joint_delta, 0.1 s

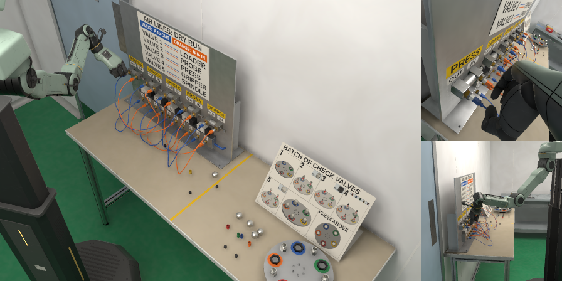R joints -10 45 59 -37 -110 114, 748 -11 217, 21 -3 -98, -35 -94 -5, 6, tips 22 38 128, 24 75 131, 8 53 89, -14 49 79. Torso joints 791. Base. Camera -845 -903 1464, 69 18 -70, 25 -97 0

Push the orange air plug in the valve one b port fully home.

R482447610463490395505t500495500i499505500m500500501
